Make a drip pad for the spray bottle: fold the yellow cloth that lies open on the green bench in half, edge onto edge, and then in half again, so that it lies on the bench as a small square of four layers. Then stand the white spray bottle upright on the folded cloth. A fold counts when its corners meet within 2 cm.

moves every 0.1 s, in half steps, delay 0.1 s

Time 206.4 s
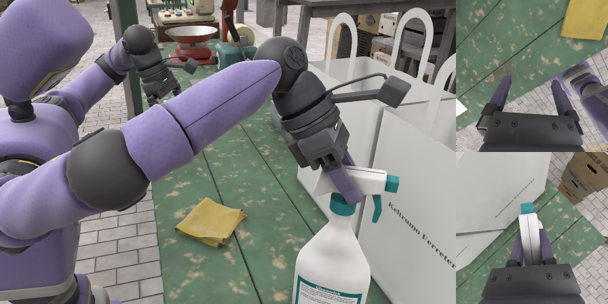C529 R538566345553582477460500408024e467546330 L467584447533594498454515413068e420565486

hold
R497476500
R497454500
R493440502
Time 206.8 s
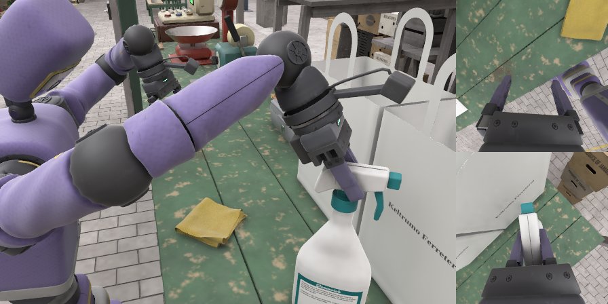C529 R539562345551583477460499408024e467544333 L467584447533594499454515413068e420565486

R492436503
R493458502
hold
hold
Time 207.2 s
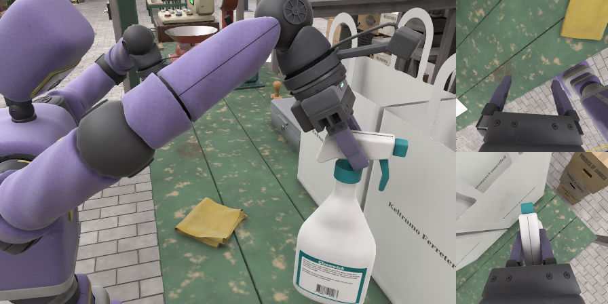C529 R539554345552582477460500408024e467541338 L467584447533594498454515413068e420565486

hold
hold
hold
R490496502
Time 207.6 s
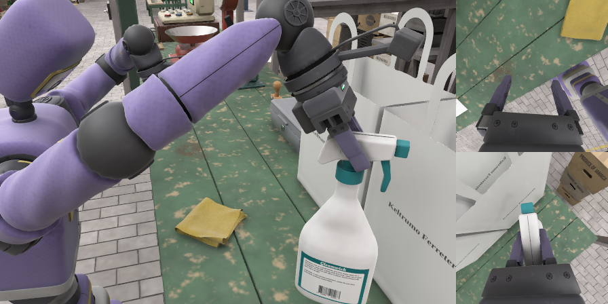C529 R539554345552582477460500408024e467541338 L467584447533594498454515413068e420565486

R489496503
hold
hold
hold
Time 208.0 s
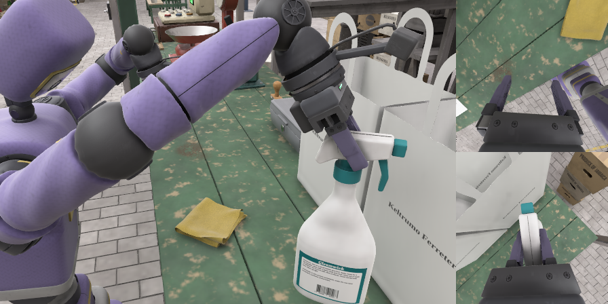C529 R538554345552582477460500408024e466541337 L467584447533594498454515413068e420565486

R485498524500494500500
R476498549500488500500
R465496566500484500500
R457496577500482500500
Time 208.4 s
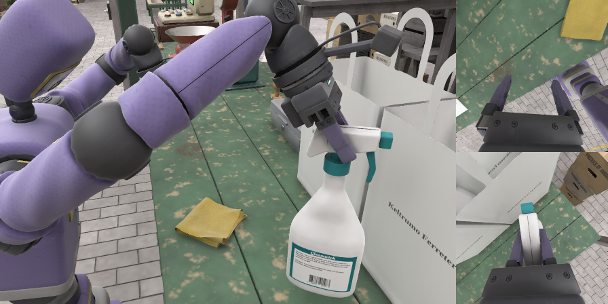C529 R535554355554582481468500405024e465540336 L467584447533594499454515413068e420565486

R447498582500482500500
R442500581500482500500
R440498578500480500500
R437498575500480500500e492486514
